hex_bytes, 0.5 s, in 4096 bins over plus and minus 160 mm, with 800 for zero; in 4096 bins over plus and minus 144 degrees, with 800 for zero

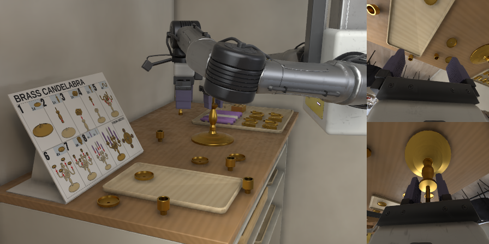R 112 326 1448, 0 100 0, 90 0 44, 36. L 5 229 1073, 0 100 0, 6 0 100, 94. Base. Camera 1321, 0 26 97, 100 -1 0

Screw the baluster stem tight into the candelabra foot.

803802804801802977762800800800800800800000800800800
